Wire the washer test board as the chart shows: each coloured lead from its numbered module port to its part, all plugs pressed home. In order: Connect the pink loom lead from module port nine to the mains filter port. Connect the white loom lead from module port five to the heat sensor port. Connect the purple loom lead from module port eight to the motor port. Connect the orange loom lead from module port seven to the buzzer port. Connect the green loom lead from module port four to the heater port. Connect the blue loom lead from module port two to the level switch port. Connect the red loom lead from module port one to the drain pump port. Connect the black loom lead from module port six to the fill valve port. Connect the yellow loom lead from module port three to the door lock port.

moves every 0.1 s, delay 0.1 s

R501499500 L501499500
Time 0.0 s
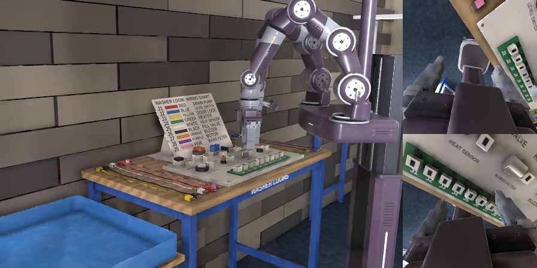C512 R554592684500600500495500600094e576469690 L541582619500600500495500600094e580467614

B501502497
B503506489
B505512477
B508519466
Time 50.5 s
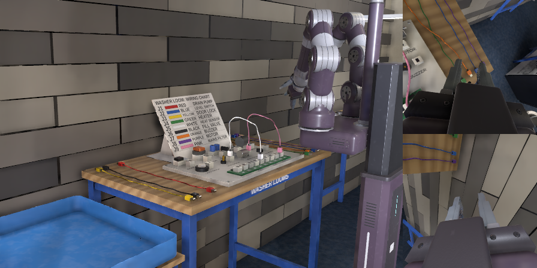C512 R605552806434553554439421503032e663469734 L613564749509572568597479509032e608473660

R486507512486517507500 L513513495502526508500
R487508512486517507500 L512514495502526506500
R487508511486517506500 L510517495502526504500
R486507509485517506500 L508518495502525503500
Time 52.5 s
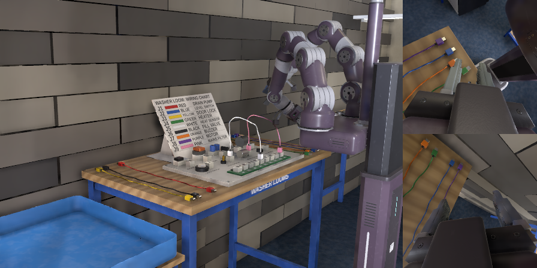C512 R586563821457574551505445583085e645477750 L625590741570570510514500401032e593491700

hold
hold
R499499507494506503500 L506500507501506501500
R497501516489511506500 L512501517501511502500
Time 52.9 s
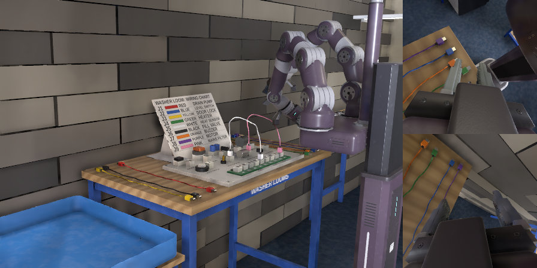C512 R586564822458575551507446584085e644478751 L625590742570571510513500401032e594492701

R495503524487512507500 L515502527500512502500
R493505529486513508500 L518503533500512502500
R492505533486513508500 L522507536500513502500
R492506534487513507500 L524511536501513502500
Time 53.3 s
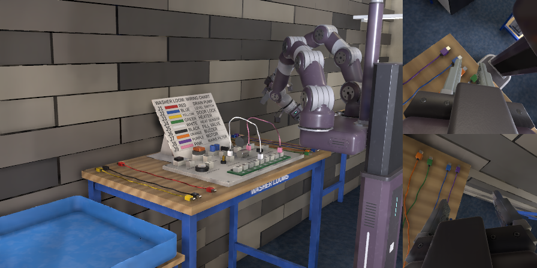C512 R583566833458580543529467590085e641485761 L632592755568573496494500400032e600501712

R494509532487513507500 L522517532501512502500
R495511528487513508500 L518522526501512501500
R495510522487513508500 L513521519501512501500
R495507516488513507500 L510516514501511502500
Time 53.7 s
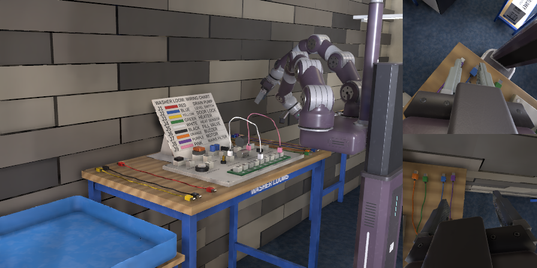C512 R581571847456583534549490587085e638496774 L641600768564575482474500404032e606519723

R497503507494508504500 L506508507501507501500
hold
R500498498 L500499498
R500498498500500500500
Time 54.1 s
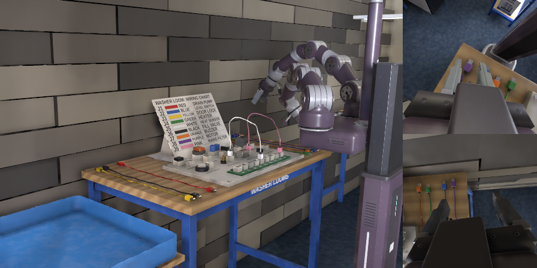C512 R580572851455584531557500582085e638498776 L643603771561575477465500406032e608524725

hold
hold
hold
hold
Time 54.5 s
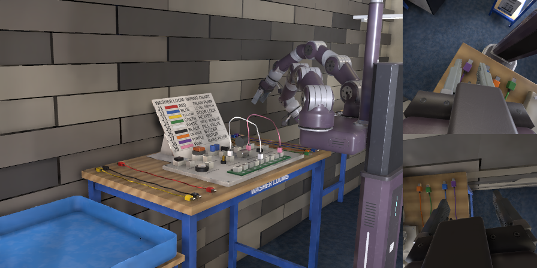C512 R580572851455584531557500582085e637499776 L643603771562575477466500406032e608524725

hold
R500498498
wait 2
L502509498499501495504
L504518498497501490500
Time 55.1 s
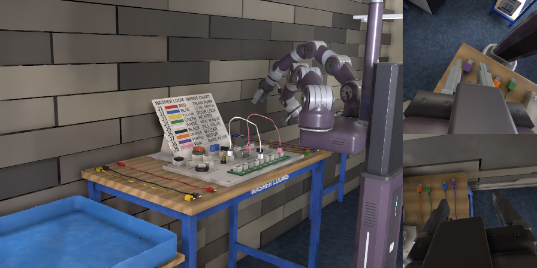C512 R580572851455584531557500582085e637499776 L643604771562575477465500406032e608524725

L505522498496501488500
L505521498496502489500
L504518497498501493500
L502514496
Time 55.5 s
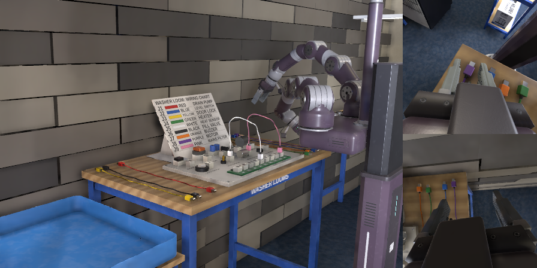C512 R580572851455584531557500582085e637499776 L645613771572563471463500407036e605541728

L500509497
L500506498500500500500
L500504498
L500503498
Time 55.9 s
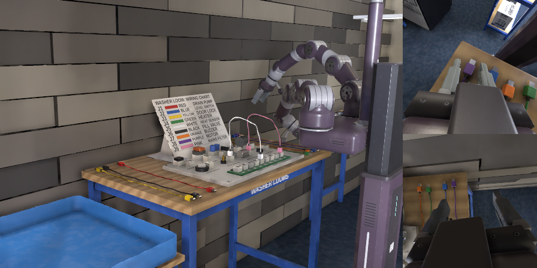C512 R580572851455584531557500582085e637499776 L645617770573562471463500407036e605546728

hold
hold
L500499498500500500464
hold
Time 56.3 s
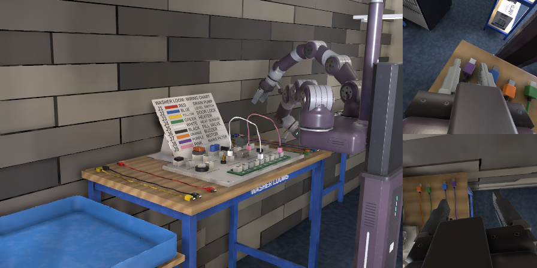C512 R580572851455584531557500582085e637499776 L645618770573562471463500407035e605547728

hold
hold
hold
hold
R499501499500500500460 L496489499
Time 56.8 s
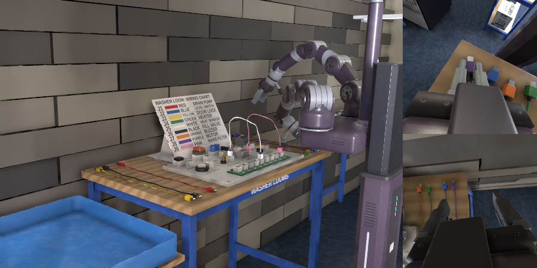C512 R580572851455584531557500582085e637499776 L645618770573562471463500407017e605548728

R497504499500500500460 L492478500
R495506500500500500464 L489470500501500501500
R494508500 L486464499501500502500
R494511501501502501500 L482461496501500503500
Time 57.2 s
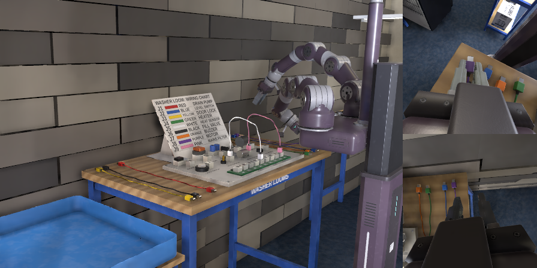C512 R578575851456584531557500582032e636500777 L641608771573563472464501407017e603540727

R493513502503504503500 L479462493501500503500
R489518503503505503500 L475466488500500503500
R485521503502505503500 L470471483500500503500
R482524500502505503500 L467478482501500503500
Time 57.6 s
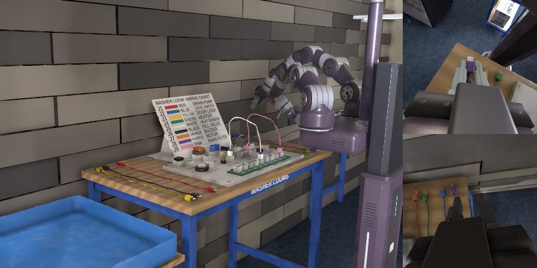C512 R573583853455581536563500578032e632507779 L629592767570567474465501406017e597519723

R480525496503505502500 L465483481500500503500
R479525491503505502500 L466487477500500503500
R479524487503505503500 L467490475501500503500
R478523485502505503500 L472493477501501504500
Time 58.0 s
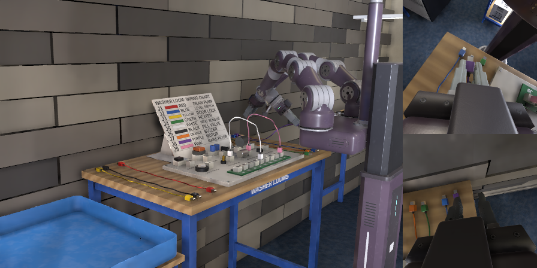C512 R564595851455579542568500573032e626514778 L614586759568570476466501406017e590508716

R477522486502505503500 L478495482500501504500
R480519488502505503500 L487498490
R485513489503504503500
R492506492 L500500499500500500500
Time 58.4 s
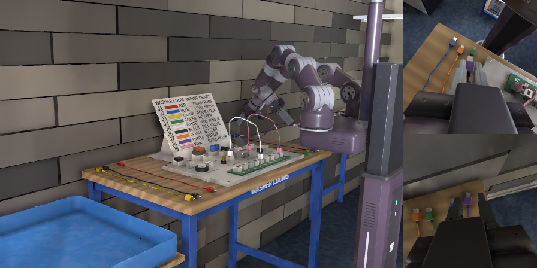C512 R556603847456576547573500568032e620519777 L608585754565572476465500406017e588505713

R498500496501501501500
R500498498
hold
hold
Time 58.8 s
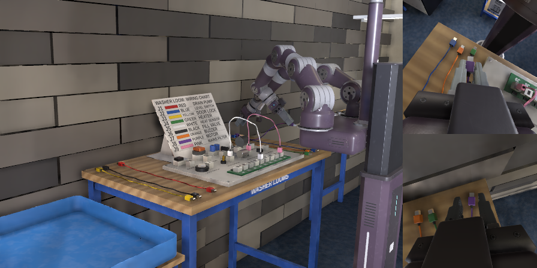C512 R554604846455575549574500567032e619520775 L608585754565572476466500406017e587505713

hold
L500499498
R501499499
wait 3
R499503498501499501505
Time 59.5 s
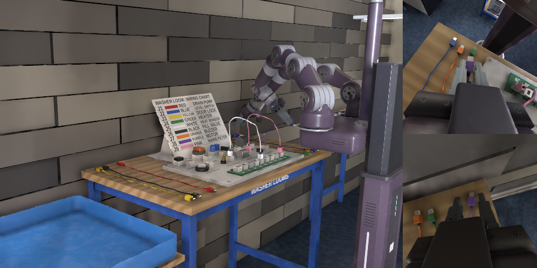C512 R554604846455575549574500567032e619520776 L608585754565572476466500406017e587505713

R499507499503498503500
R499509501503498503496e503518500 Le499500501
R499509502503498504500e507525497 Le499499501
R498509501504498504500e508529494 Le499499501
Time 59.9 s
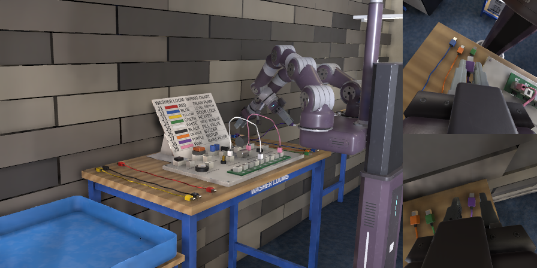C512 R554607846452572550573500569034e619524776 L608585754565572476466500406017e587505713

R498508500504498503500
R498508500504498503500
R498509500504498504500
R499510499
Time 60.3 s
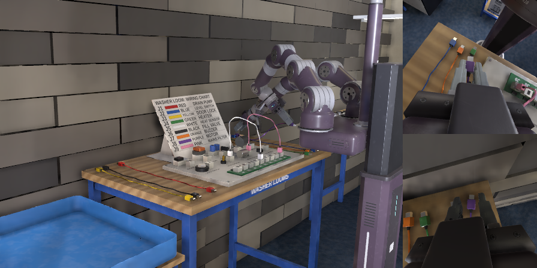C512 R553612848447566553570500571034e624540772 L608585754565572476466500406017e587504714

R500511499
R500509499
R500506499
R501504498
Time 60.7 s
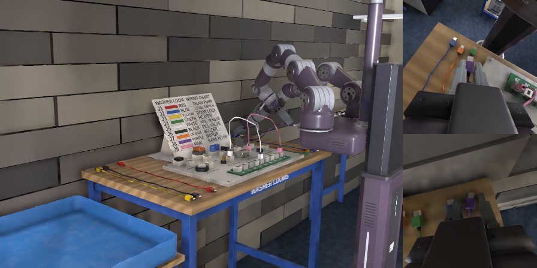C512 R552617848445565553570500572034e624545771 L608585754565572476466500406017e587504714

hold
hold
hold
R501499499500500500466
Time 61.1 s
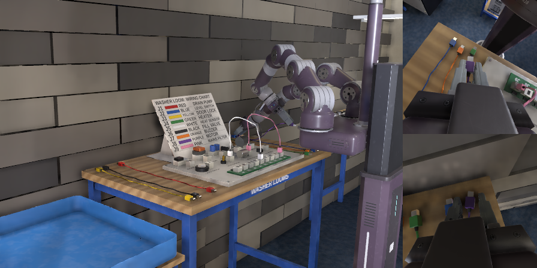C512 R553618848445565553570500572034e624546771 L608585754565572476466500406017e587504714

hold
hold
hold
R500499498
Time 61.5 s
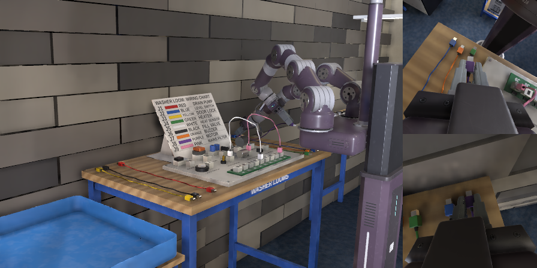C512 R553618848445565553570500572017e624546771 L608585754565572476466500406017e587504714

hold
hold
hold
hold
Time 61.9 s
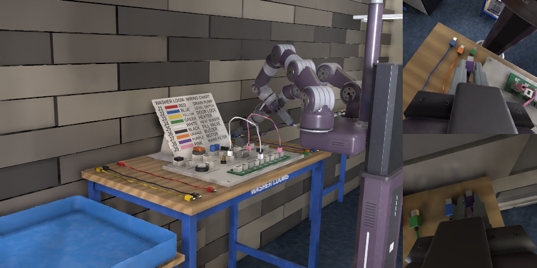C512 R553618848445565553570500571017e624546771 L608585754565572476466500406017e587504714

R503489496 L500491499
R506477495 L499481500
R508466494 L499472499
R509460492499501501500 L498467499501501500500
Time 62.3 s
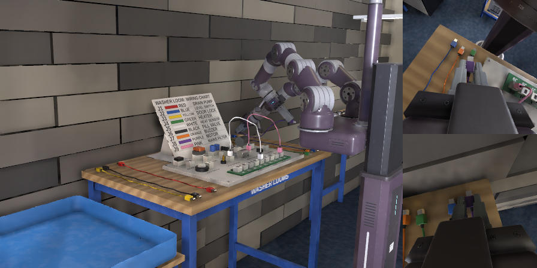C512 R554612847445564553570500572017e625542770 L608580755565572476466500406017e588502713

R509457489492504505500 L496466498507507502500
R508458485485508509500 L495468496514514504500
R506459479482509510500 L493471490517517505500
R504461473481509510500 L490474483517517505500
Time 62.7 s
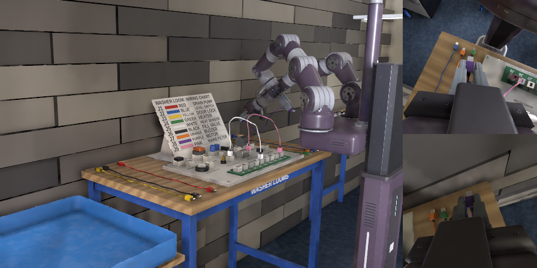C512 R557592840442567547575521562017e631521765 L605564753558579479450514415017e590491705

R503464468480508509500 L486480477517517505500
R501467464479507508500 L485486473517517505500
R497471461479506508500 L485491471517517505500
R495475459479506507500 L485495470516517505500
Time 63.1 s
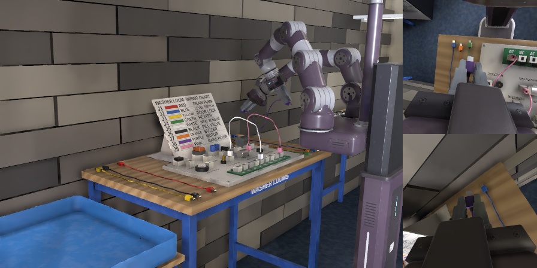C512 R558579827438570536577544546017e634509761 L600558744549586487432529433017e592481694

R495476458479505506500 L485498469516517505500
R496477457479505505500 L486500469517517506500
R494478458479505504500 L488500469517517506500
R492479458479505503500 L489498469517517505500
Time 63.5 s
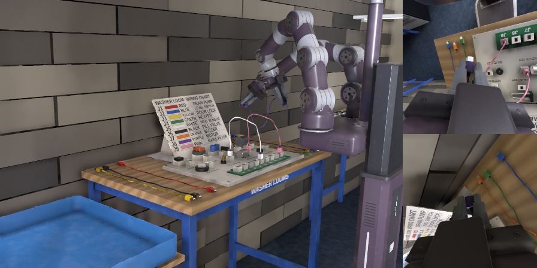C512 R555569807434573517575563519017e637496753 L593558730540592501414538466017e595471675

R493479457479504502500 L488499469517517505500
R495479455479504501500 L487500469516516505500
R500480454478505499500 L487502470516516506500
R504483453478505497500 L488506472517517506500
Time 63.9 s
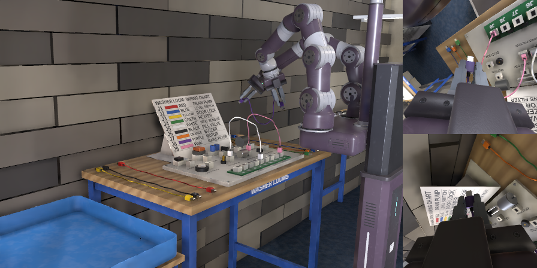C512 R552561791433574502574567496017e638491749 L587558718536592514407537495017e598468664

R509487454478505496500 L489512474517517505500
R513492454477505494500 L489518478516517505500
R516502457476505490500 L490523483516516506500
R516513461475506487500 L492526488517516506500
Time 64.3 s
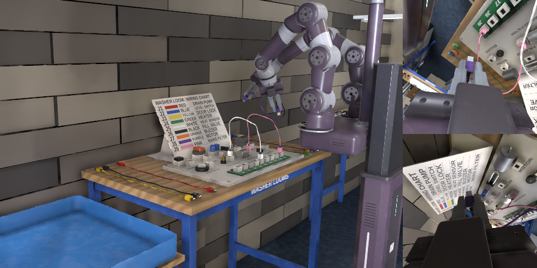C512 R556557771437576482577556468017e641484743 L582564708535589529408527528017e600467656

R513526470477509486500 L495530494517516505500
R509537479479512484500 L497533498517517505500
R505542488481514483500 L500533500517517506500
R503543494484514485500 L501532501516515506500
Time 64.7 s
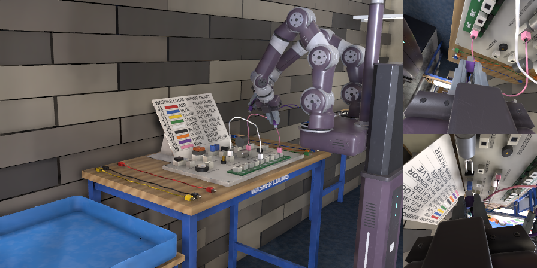C512 R561573759452580463577518439017e634488746 L580580706539581544419507558017e588474661

R503543497489508490500 L501532500510509503500
R502542498494501496500 L501532499
R502538498496499499500 L502530499
R502533499497499500500 L502527499500500501500
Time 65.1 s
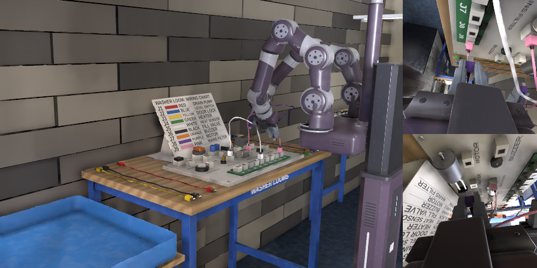C512 R561590758457579456575503434017e628497752 L580592706541578548424501565017e578482665

R502527499497498501500 L501522498
R502521498496499501500 L501517498
R501512499 L501509499
hold
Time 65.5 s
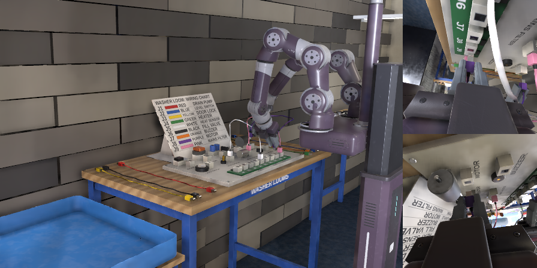C512 R561601758458576451576500435017e623507757 L580602706541578548424500565017e572490669

hold
R502499499500499500500
R501499499
R500499500
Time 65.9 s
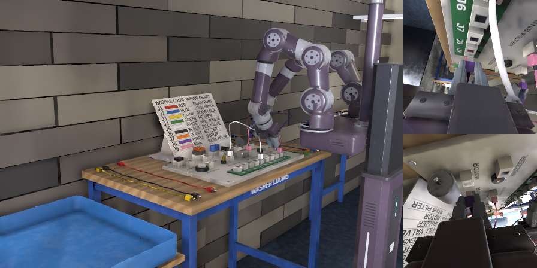C512 R562601758458576450576500435017e623507757 L581602706541578548424500565017e572490669

hold
hold
L502499500
R502499500
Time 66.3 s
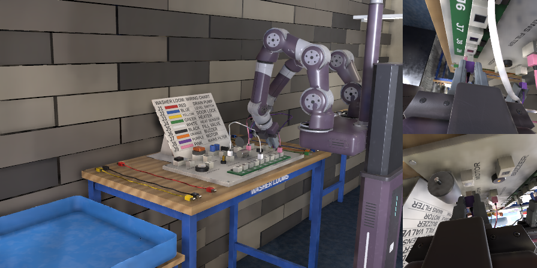C512 R561601758458576450576500435017e623507757 L581602706541578548424500565017e572490669

hold
hold
hold
R501502500 L501502500
R502506500 L502505499
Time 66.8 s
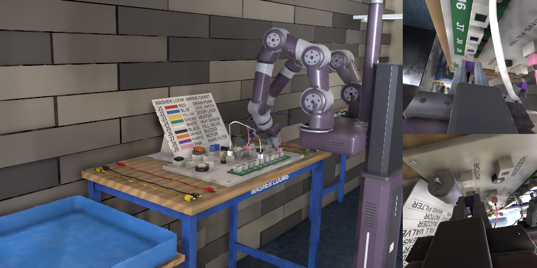C512 R562602758458576450576500435017e623508758 L581602706541578548424500565017e572490669

R502510500 L501508499
R501512500 L501510499
R501513500 L501511499
R501513500501501501500 L501511499
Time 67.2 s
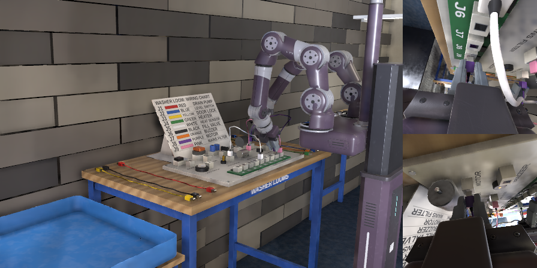C512 R562606758458576450576499435017e622510758 L581605706541578548424500565017e570493670

R501513500501501500500 L501510499499499501500
L500506500
hold
L500503500
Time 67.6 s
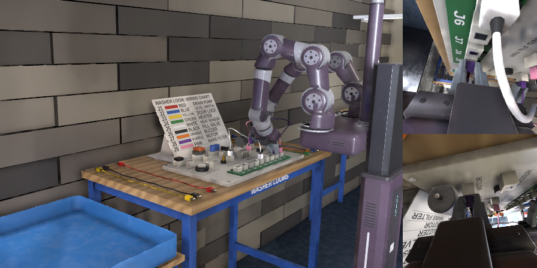C512 R562608758457575450576500435017e622513759 L581608706540578548424499565017e569496671

R501507499
hold
hold
hold
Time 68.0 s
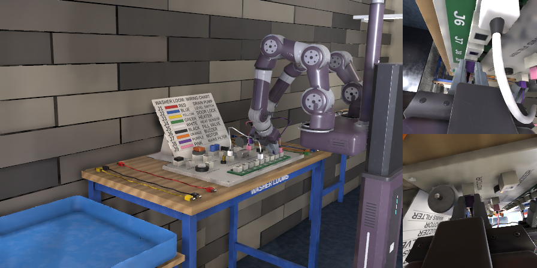C512 R562608758457575450576501435017e622513759 L581608706541577549424499565017e569496671

L500504500
hold
hold
L500505500
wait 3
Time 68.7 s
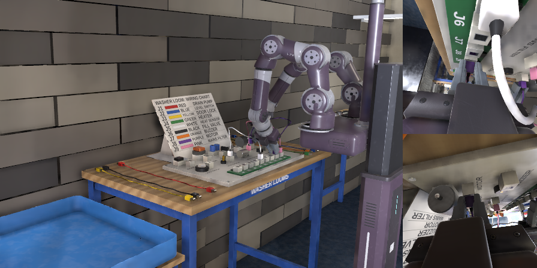C512 R562608758457575450576501435017e622513759 L581608706541577549424499565017e569496670

R501503500 L500502500e505500500
R501500500501500499514 L500499500498500501515e507499499
R501499500501500499509 L501499500499500501509e505498500
Le502499500
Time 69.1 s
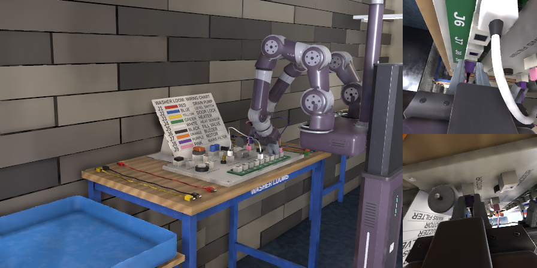C512 R562608758457575450576500435028e622512759 L581608706540578548424500565032e571496670

hold
R500498501 L499497499
R502487506503501500500 L496486495e507489492
R505474511505501500500e505489498 L494473492e513480486
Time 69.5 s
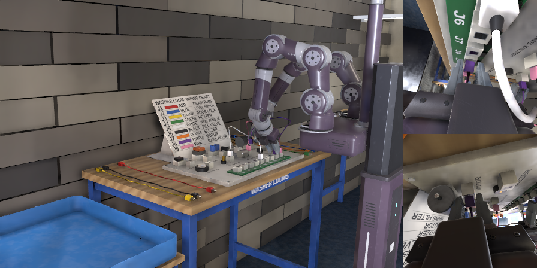C512 R562608758458576450576500435025e622512759 L581608706540578548424500565026e571495670

R505460510506502501500 L496461493
R505453506506503501506 L499453496499501500506
R504448503506503501500 L500448498
R503446502507502501500e511481490 L501446500500499499500e532467484
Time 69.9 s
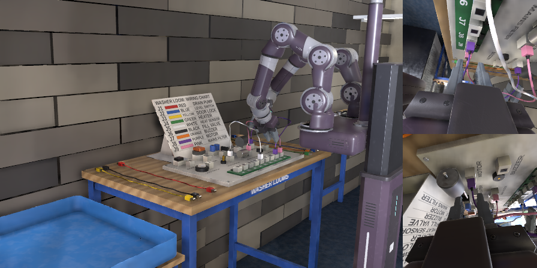C512 R564591762456580459574506433032e631497752 L578589703540579547424499565032e584480661

R502444503511496502500 L502445504499492498500
R503443505518489503500 L503447508497485497500
R505445512521487504500 L513455516495488494500
R506450521522487504500 L523464524493494490500
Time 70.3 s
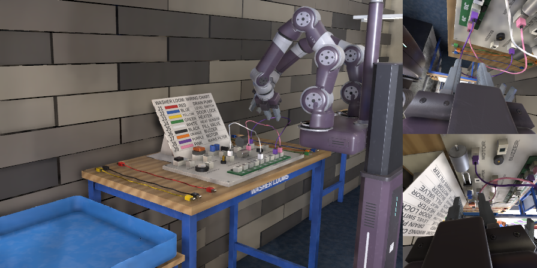C512 R565570764456584469577518440032e638487745 L579568705535579550416502555032e598470654

R506463530522486503500 L527478531489497486500
R505476536521485502500 L529491533485499482500
R504486538520485500500 L530501534482498482500
R506491538519484498500 L530505534479497484500
